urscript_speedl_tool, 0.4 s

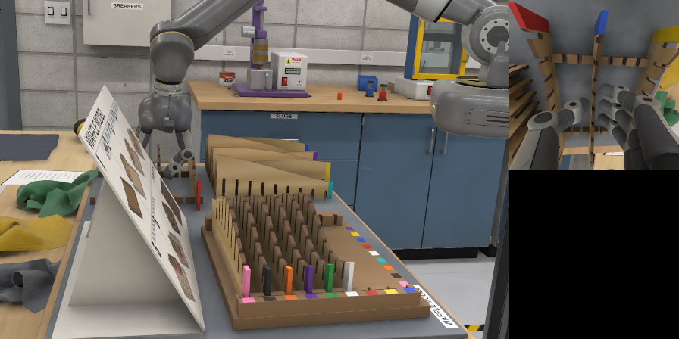R -194 362 1277, -11 98 15, -98 -8 -18, 16, tips 0 -21 176, 30 19 178, 0 19 178, -30 19 178. Base. Camera 428, 1 27 96, 100 -5 0

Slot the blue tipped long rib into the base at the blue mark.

speedl(in_tool([0.005, -0.003, 0.034, -0.01, -0.02, 0.00]), a=5)
rq_move(229)
set_thumb([0.000, 0.000, 0.000])
set_index([0.000, 0.000, 0.000])
set_middle([0.000, 0.000, 0.000])
set_ring([0.000, 0.000, 0.000])
set_base([0.000, 0.000, 0.000])
